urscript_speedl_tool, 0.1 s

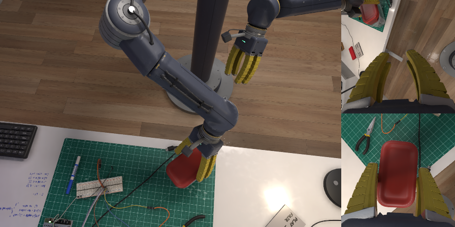R 49 794 146, -33 85 -41, -58 16 80, 93. L 212 706 432, -24 82 -53, -36 43 83, 41. Camera 882, -2 92 39, 100 2 0

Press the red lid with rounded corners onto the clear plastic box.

speedl(in_tool([-0.011, -0.022, 0.022, 0.00, 0.00, 0.00]), a=5) # right
rq_move(68) # right
speedl(in_tool([0.000, 0.000, 0.000, 0.00, 0.00, 0.00]), a=5) # left
rq_move(162) # left
